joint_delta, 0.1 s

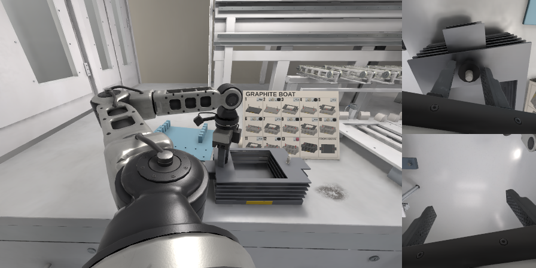R joints 95 18 68 110 78 107 49, 160 -554 1023, 0 0 -100, 0 100 0, 110. L joints 83 115 -79 119 95 -93 -31, 233 497 935, 0 0 -100, 58 81 0, 41. Torso joints 357. Base. Head 77 28. Camera 61 89 1259, 20 86 -47, 97 -23 0

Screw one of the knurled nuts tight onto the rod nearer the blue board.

L490502506500502505621500 B500500500 E499500
